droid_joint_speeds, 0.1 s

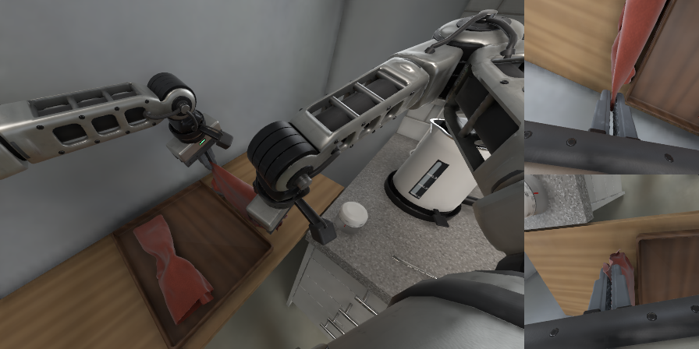R joints 102 39 -106 140 -102 89 72, 311 -147 104, 23 -16 -96, -45 86 -26, 3. L joints 90 9 -93 77 -98 73 -82, 521 -47 104, 23 -17 -96, -45 85 -26, 6. Torso joints 477. Base. Head -22 45. Camera 115 -30 442, 66 -27 -71, -37 -93 0

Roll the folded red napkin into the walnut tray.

[-0.01, -0.18, 0.00, -0.05, 0.02, 0.05, 0.24, 1.00, -0.02, 0.01, 0.02, -0.06, 0.04, -0.04, -0.19, 0.95, 0.003, 0.000, 0.000, 0.00, 0.00, 0.00]
